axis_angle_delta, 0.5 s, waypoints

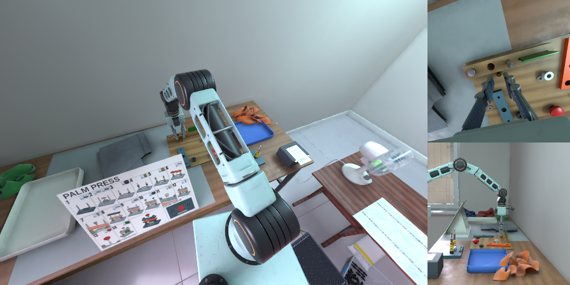R 627 201 65, 0 0 -100, 16 -99 0, 29. Base. Camera -6 119 736, 62 -13 -78, -21 -98 0

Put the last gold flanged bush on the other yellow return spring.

position: 0.3 0.0 -2.9
